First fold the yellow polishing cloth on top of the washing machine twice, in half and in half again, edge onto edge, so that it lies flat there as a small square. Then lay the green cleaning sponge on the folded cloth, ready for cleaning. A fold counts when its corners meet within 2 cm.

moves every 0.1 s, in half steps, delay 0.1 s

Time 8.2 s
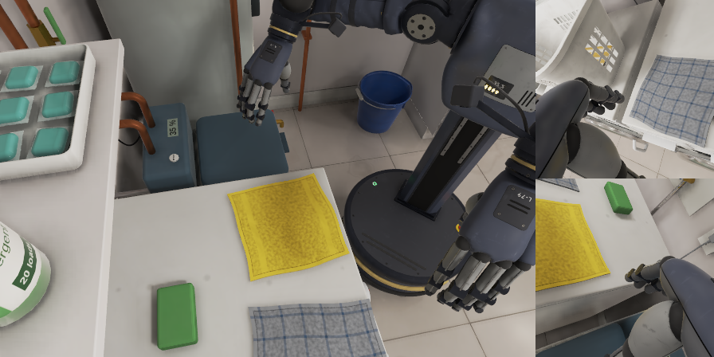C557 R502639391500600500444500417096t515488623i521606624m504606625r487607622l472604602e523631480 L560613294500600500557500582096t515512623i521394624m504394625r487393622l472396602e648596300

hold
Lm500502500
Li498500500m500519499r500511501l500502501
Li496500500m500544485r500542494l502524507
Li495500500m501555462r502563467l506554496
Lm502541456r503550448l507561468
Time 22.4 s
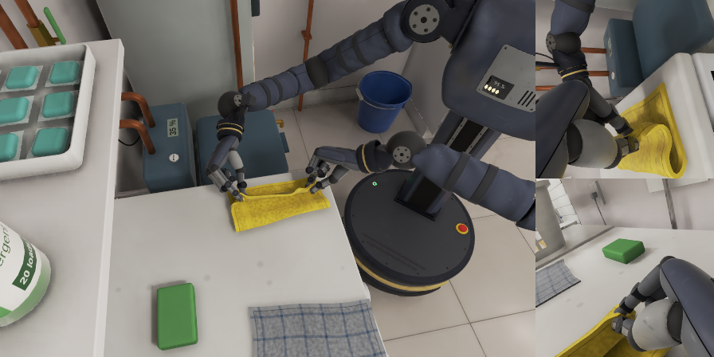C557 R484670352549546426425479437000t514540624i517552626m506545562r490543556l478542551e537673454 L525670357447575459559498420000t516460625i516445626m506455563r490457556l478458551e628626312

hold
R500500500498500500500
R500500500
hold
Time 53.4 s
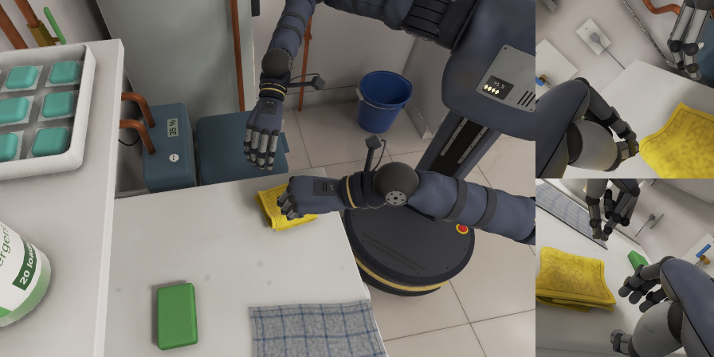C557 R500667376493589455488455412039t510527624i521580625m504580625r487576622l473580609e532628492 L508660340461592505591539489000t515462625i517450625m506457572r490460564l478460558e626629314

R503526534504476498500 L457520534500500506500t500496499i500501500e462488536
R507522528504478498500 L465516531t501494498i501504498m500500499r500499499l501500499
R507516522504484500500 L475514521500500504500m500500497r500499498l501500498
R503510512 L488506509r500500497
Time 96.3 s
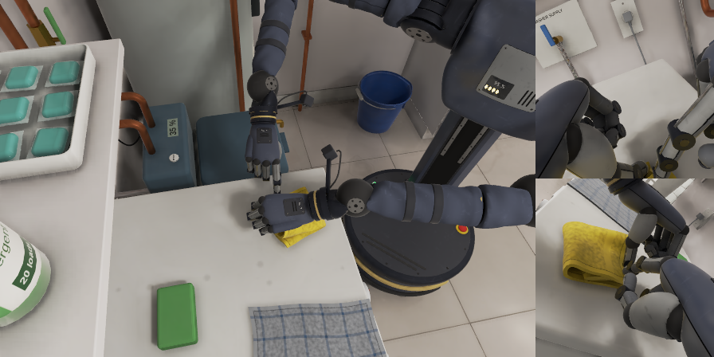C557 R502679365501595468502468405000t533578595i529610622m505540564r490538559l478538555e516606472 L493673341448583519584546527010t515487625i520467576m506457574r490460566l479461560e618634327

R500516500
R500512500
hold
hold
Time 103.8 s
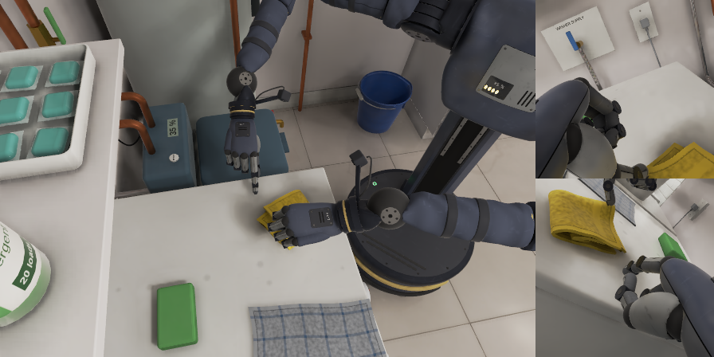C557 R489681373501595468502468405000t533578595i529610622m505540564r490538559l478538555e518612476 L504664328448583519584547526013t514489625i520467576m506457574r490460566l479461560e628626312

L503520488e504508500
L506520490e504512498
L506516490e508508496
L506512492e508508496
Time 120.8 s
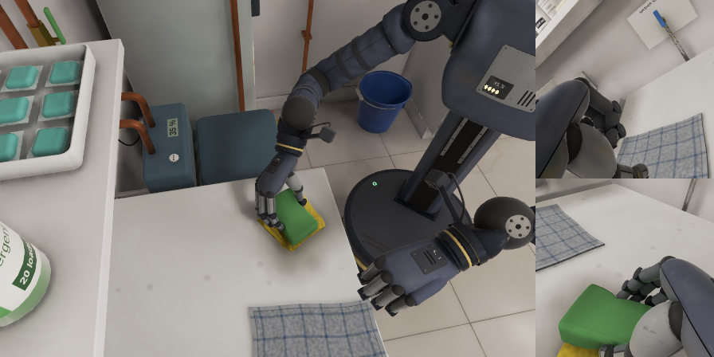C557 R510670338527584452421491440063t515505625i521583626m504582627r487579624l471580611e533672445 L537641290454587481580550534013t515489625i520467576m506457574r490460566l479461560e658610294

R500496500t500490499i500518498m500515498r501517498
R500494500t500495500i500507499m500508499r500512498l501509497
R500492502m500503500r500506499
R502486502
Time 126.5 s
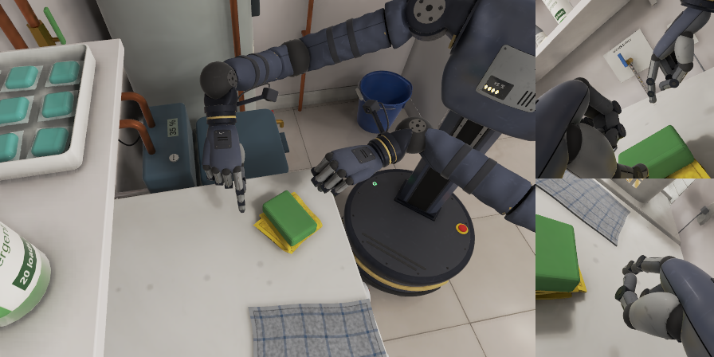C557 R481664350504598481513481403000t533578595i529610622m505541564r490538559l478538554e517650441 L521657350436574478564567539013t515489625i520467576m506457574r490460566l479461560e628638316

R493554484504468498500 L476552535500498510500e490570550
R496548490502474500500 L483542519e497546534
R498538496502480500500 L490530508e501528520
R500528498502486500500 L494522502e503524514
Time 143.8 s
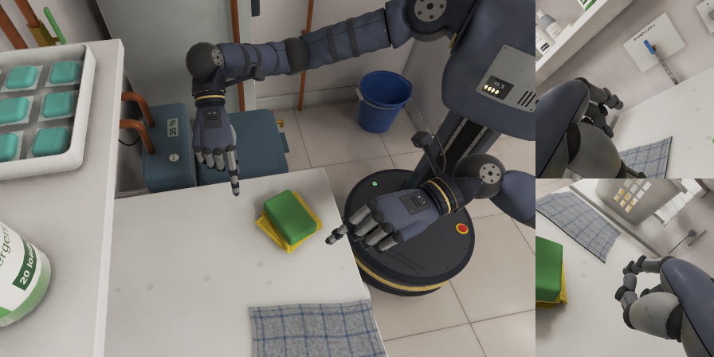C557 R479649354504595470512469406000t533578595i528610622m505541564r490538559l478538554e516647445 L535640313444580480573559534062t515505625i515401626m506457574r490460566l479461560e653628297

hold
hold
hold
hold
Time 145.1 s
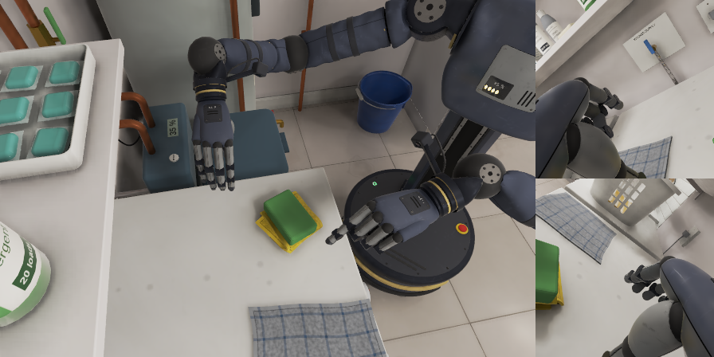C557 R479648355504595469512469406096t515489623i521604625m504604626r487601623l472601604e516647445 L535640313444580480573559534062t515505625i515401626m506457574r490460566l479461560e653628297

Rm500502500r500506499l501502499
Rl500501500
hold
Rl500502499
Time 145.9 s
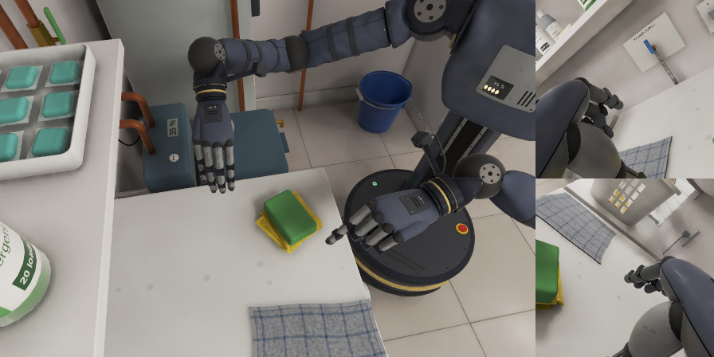C557 R479648355504595469512469406096t515488623i521604625m504606625r488607622l472605602e516647445 L535640313444580480573559534062t515505625i515401626m506457574r490460566l479461560e653628297

hold
hold
hold
hold
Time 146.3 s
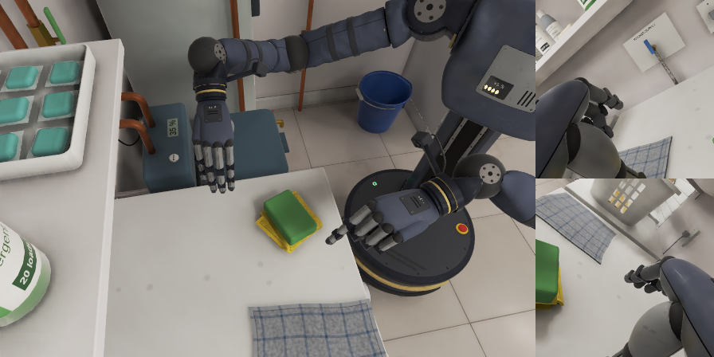C557 R479649355504595469512469406096t515488623i521604625m504606625r488607622l472605602e516647445 L535640313444580480573559534062t515505625i515401626m506457574r490460566l479461560e653628297

done
